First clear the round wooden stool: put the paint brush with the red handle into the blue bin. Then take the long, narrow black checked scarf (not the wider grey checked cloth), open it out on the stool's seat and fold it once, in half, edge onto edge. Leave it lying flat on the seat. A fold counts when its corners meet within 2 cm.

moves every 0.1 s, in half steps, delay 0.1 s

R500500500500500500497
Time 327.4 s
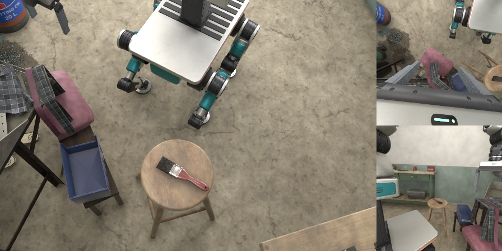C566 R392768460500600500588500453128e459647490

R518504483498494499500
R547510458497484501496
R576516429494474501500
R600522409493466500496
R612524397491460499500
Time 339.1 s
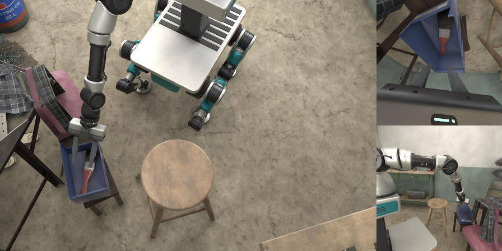C566 R417843358478575437597508476053e452729459

R514486649512546488500e515396507
R503500652508548491500e506424518
R490518646501548494500e488460528
R479532642498550496497e469494540
R469546636494550499500
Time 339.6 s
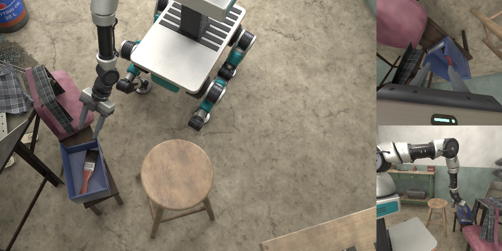C566 R418842390464579451583504445059e453707462

R464552628493548500500
R463552614492542502500
R468544595493534500500
R480528560494522501500
R491514530497512501500
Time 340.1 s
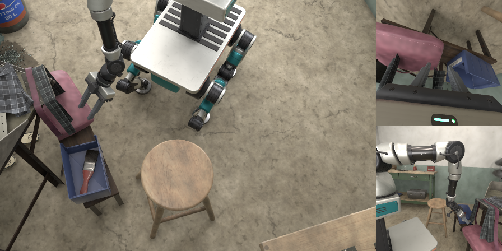C566 R410852415450577461562500421056e444714472

hold
hold
R500500500
hold
R491502495500500500494
R478508482
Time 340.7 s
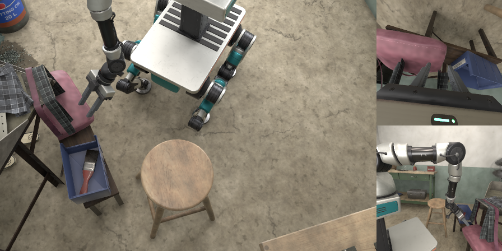C566 R410853417448576462559500419056e443715473

R462516470501500498492
R449520457
R444518454501498498496
R446514455
R452510464e505526489
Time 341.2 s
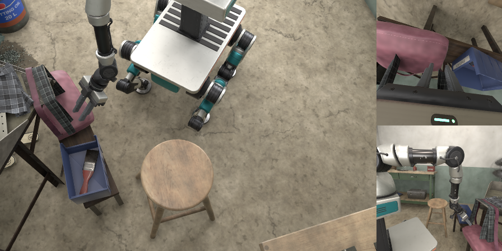C566 R402856410449577462559500419038e444719470

R459508470e504526490
R473504479e502520492
R486502489
R493498496499500502497
hold
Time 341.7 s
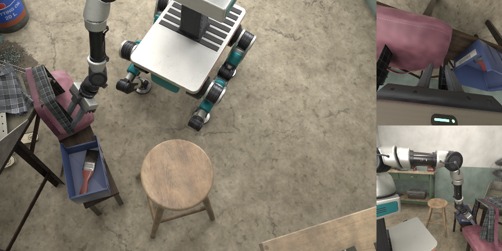C566 R394858404449577462560500420038e445724468

hold
hold
hold
hold
hold
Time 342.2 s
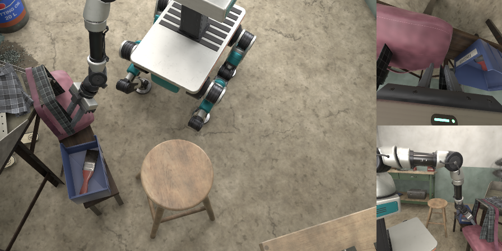C566 R393857404449577462560500420035e445724468

hold
hold
hold
R500500500500500500465
hold
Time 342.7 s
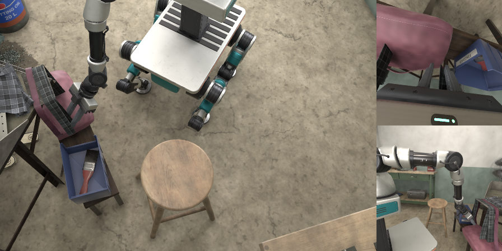C566 R393857404449577462560500420035e445724468

hold
hold
hold
hold
hold
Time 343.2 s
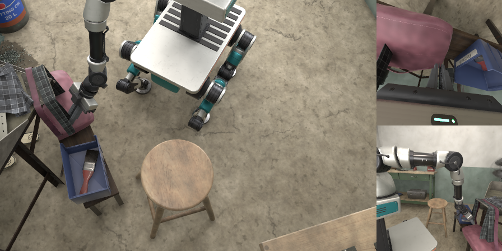C566 R393857404449577462560500420002e445724468

hold
hold
hold
hold
hold
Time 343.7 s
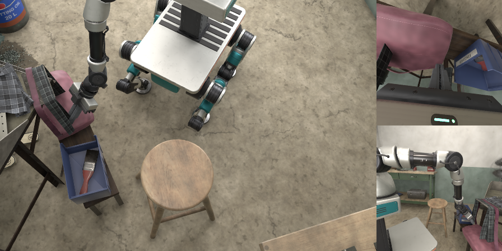C566 R393857404449577462560500420002e445724468

hold
R509480505503500499500
R517458510
R520440513
R520436513502500497500
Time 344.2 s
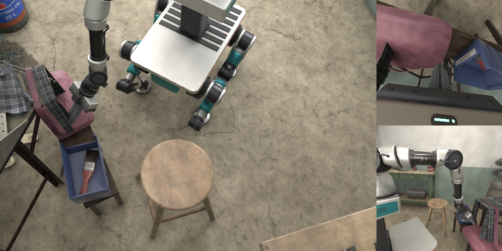C566 R395854405449577462560500420002e445721468

R519430507501500494500
R518420502501500494500
R523400500501500494500e526398511
R529378502502500492500e539380512
R534364502504498490500e564364506
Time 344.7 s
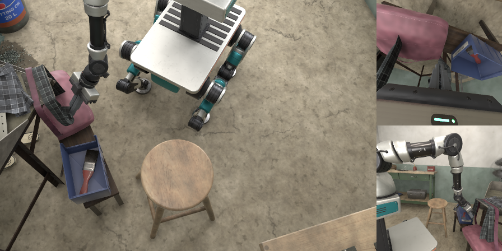C566 R399838406451579463560499420002e449703469

R538360500507496488500e593362489
R538362495511494486500
R536360487513492482500
R535354477514492481500e672416437
R536344473515492479500e667436445
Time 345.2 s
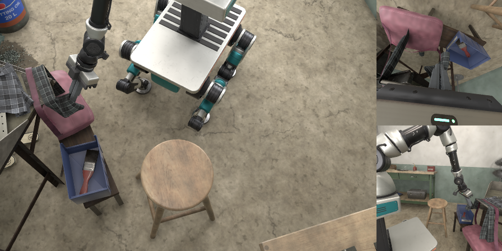C566 R407809406460585466562498422002e468675467

R537338471518490478500
R537336474522490479500
R536336475522488483500
R533336476518488485500
R531336477515486491500
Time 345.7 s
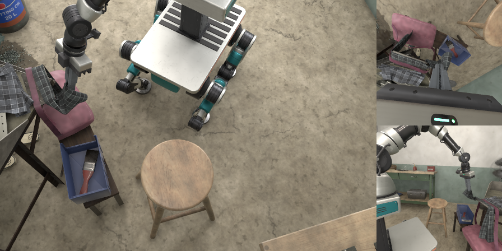C566 R415776400476594474568497427002e495664460

R528338477512486491500
R528338477511486493500
R524338480509486494500
R524336477503486499500e505488515
R522336476496486507500
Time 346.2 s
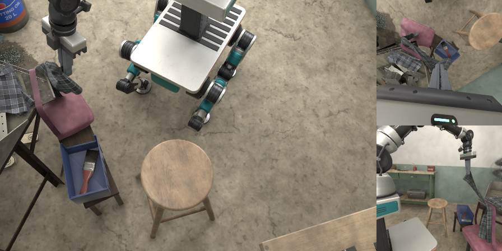C566 R421740395484597481575499434002e499659465

R526338469488486512500
R529342464484484514500
R540358454484480514500
R550380446487476513500
R555408440490472513500
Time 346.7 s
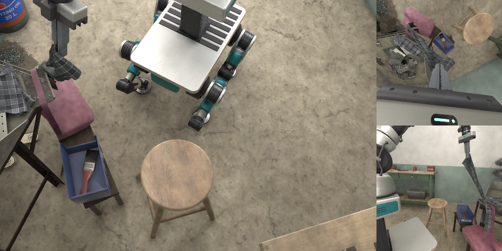C566 R427706388480594472582501443002e502655470

R559432438490470513500
R559458438491472511500
R559478438494474510500
R562506437498474508500
R566536435501470506500
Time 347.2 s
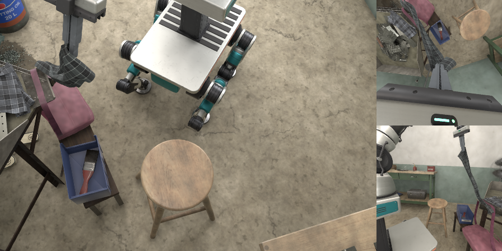C566 R439692375478590462592505460002e505654470

R569566434504468505500
R566592437504468505500e527514475
R562614444507472504500e527518472
R554628453511476502500e521524466
R541622467512482500500
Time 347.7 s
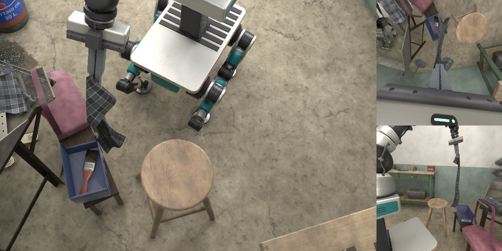C566 R453706362483590460598510482002e509657465

R531606477510488499500
R521586485508490498500
R516578489507492500500
R513576489507492500500
R513576489507492500500
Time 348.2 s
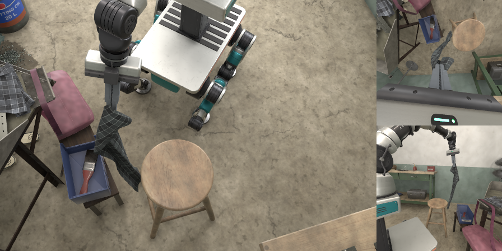C566 R460728356487593465599511493002e511662458

R510558492
hold
hold
hold
hold
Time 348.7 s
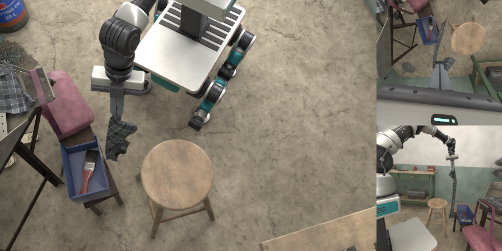C566 R462739355489594468599511496002e510665455

hold
hold
R500500500
hold
hold
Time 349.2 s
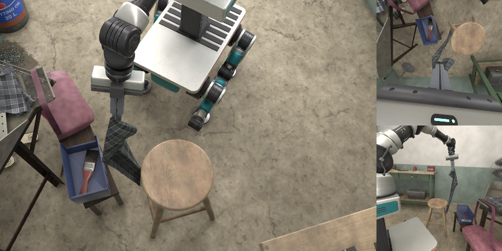C566 R462739355489594468599511496002e510665455

hold
hold
hold
hold
hold
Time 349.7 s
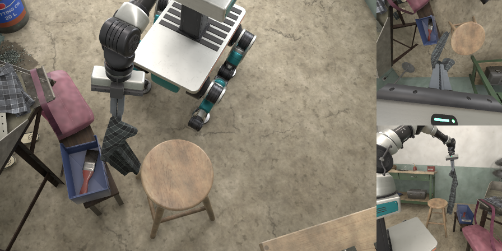C566 R462739355489594468599511496002e510665455

hold
hold
hold
hold
hold
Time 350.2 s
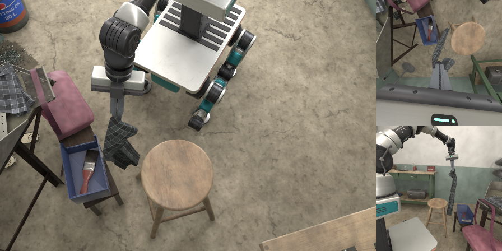C566 R462739355489594468599511496002e510665455

hold
hold
hold
hold
hold
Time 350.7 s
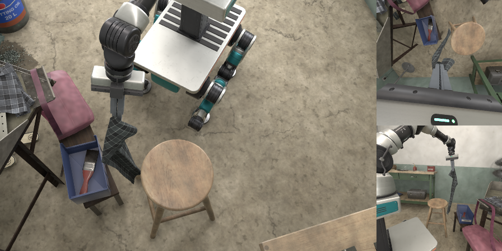C566 R462739355489594468599511496002e510665455

hold
hold
hold
hold
hold
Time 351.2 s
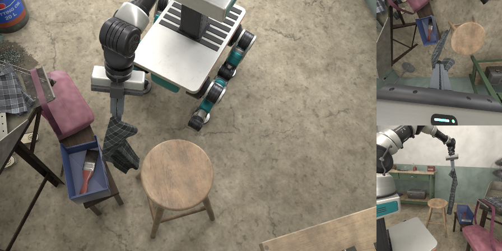C566 R462739355489594468599511496002e510665455

hold
hold
hold
hold
hold
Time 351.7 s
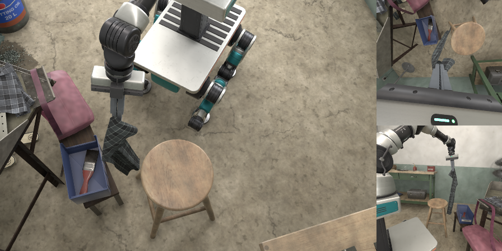C566 R462739355489594468599511496002e510665455

hold
hold
hold
hold
hold
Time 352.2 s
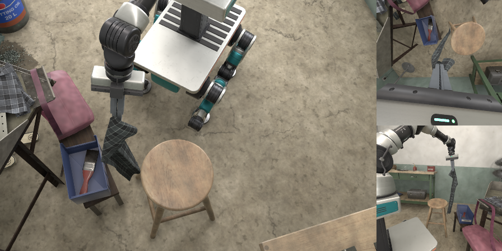C566 R462739355489594468599511496002e510665455

hold
hold
hold
hold
hold
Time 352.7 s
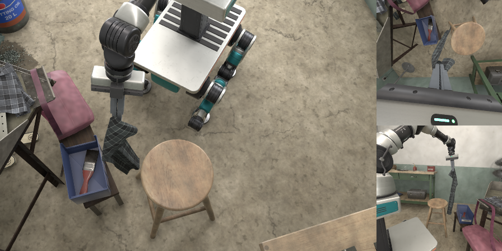C566 R462739355489594468599511496002e510665455

hold
R528508501501500498500
R556518501499498497500
R589526500500498496500
R606532504499498494500
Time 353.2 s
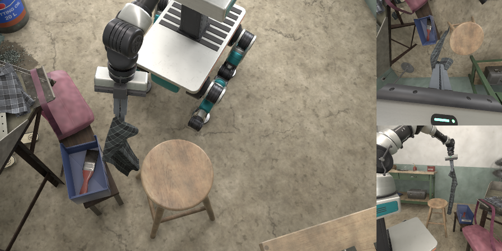C566 R465741355489594468599510496002e512664456

R617536504499498494500
R624540504500498493500
R629542504500498493500e555490513
R631544505501498491500
R632546506498498492500
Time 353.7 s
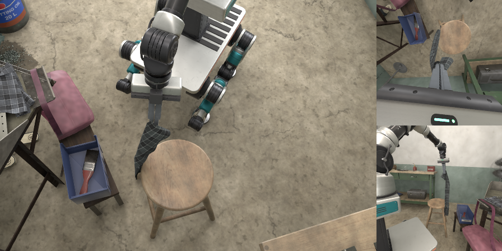C566 R490748355494594467600506498002e523661460

R632548506498498492500
R632554506499498490500
R630558507
R628566506501500491500
R627570507501498491500
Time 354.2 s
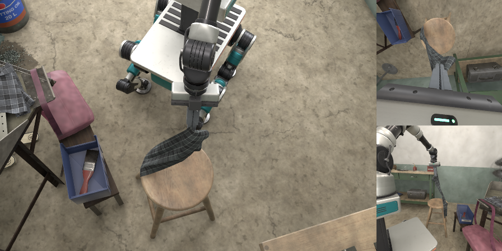C566 R518759356500594466600500499002e533660461

R622578507501498491500
R620582508500498493500
R615588507501498494500e554538481
R611592507501498494500
R604598507503500495500
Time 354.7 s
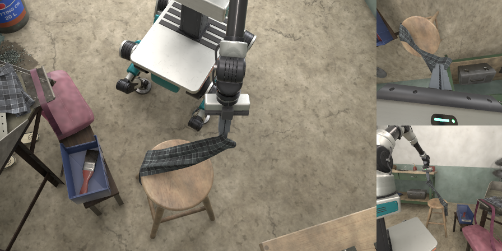C566 R545776358505594467600494500002e543666458

R598600508503500495500
R592606507503500495500
R587608507503498495500
R582612508505498496500
R578612506503498495500
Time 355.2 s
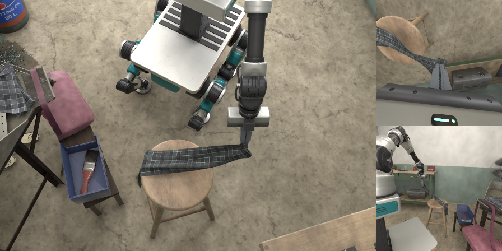C566 R566798359508595470600491500002e553679452

R571614506
R563614504502500497500
R559614503502500497500
R555614503
R552616504499500497500
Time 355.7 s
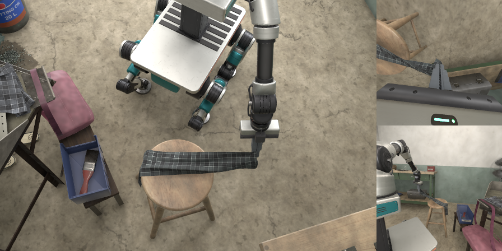C566 R581823360511595472599489500002e561697445

R547618503499498497500
R543616503499500497500
R538612502499500497500e516606493
R535608500498500496500e514608497
R532606498
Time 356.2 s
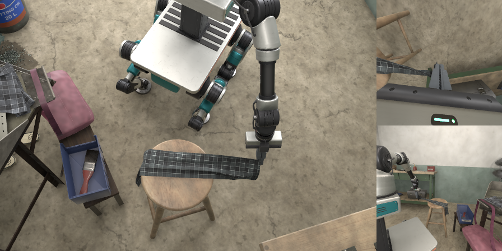C566 R591848361512595473599487500002e566719442

R531606500
R529604499
R526596500498500496500
R522580499
R513552498
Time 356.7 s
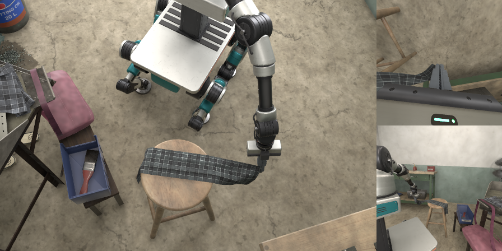C566 R597870361513595472599486500002e566745444

R507526500
hold
hold
hold
hold
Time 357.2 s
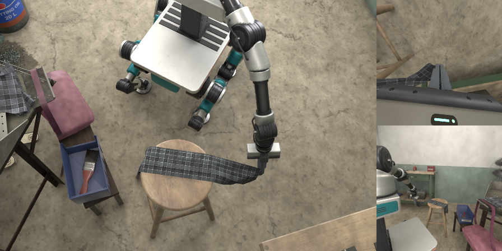C566 R599877361515595471599485500002e564754445

hold
hold
hold
R500500500500500500540
R500500500500500500540
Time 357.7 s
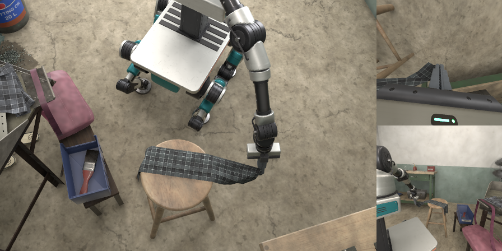C566 R599877361515595471599485500002e564754445

R500500500500500500537
hold
hold
hold
hold
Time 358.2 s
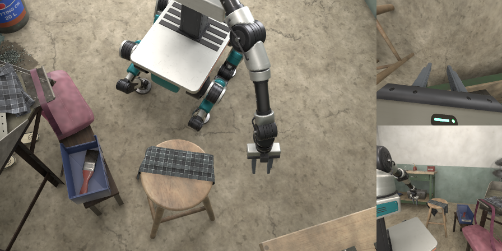C566 R599877361515595471599485500051e564754445

hold
hold
hold
hold
R493464512512500507500
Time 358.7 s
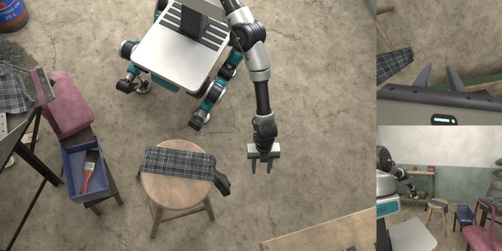C566 R599877361515595471599485500051e564754445

R485428524523500512500
R466388529533500518500
R443372528535500519500
R414368511522500514500
R389374493506500506500
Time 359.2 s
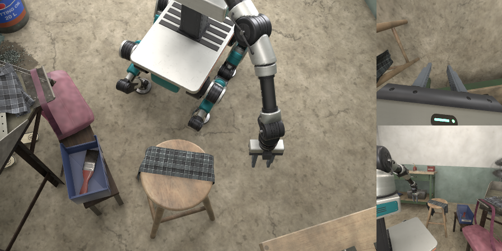C566 R595862365507599486600493499051e566741443

R371386482493500503500e471346489
R363398479488500500500e456360492
R352412477488500500500
R343428481488500500500
R336448489492500502500
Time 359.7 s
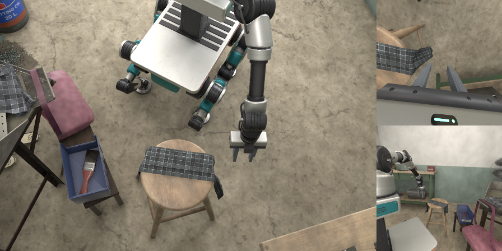C566 R568838361505599484600495499051e558710440

R332464495495500504500
R328482501498502508500
R328496505
R326510508500502507500
R325516510500500507500
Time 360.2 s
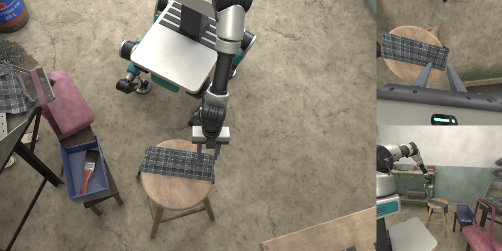C566 R532830360502598479600498499051e539698436

R328522512500500507500
R331528512500502507523e411522488
R339532510499506506500
R349536509500508504539
R356538506501512503500
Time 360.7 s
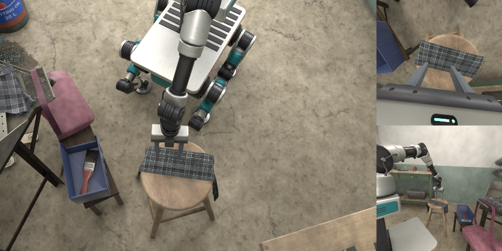C566 R495835362497598480600503498074e518701433

R361542504499512502526
R377542502499512502500
R395538504500512500500
R433524501500508500500
hold
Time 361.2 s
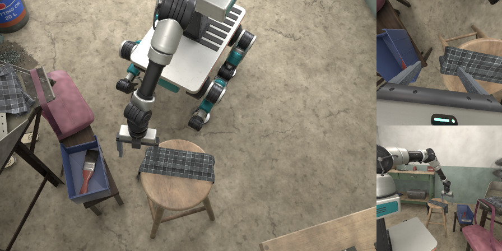C566 R467844363494598480599503489120e501712432

hold
hold
hold
R500500500
hold
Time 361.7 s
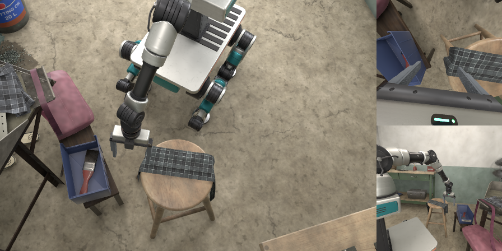C566 R463845364494598480599503487120e499714432

hold
hold
hold
hold
R500504500
R502516501
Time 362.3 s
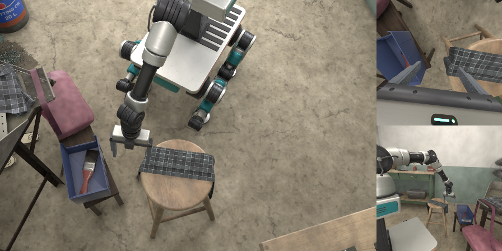C566 R463845364494598480599504487120e499714432

R502530501499500502500
R502530501
R500520500
hold
R498504499
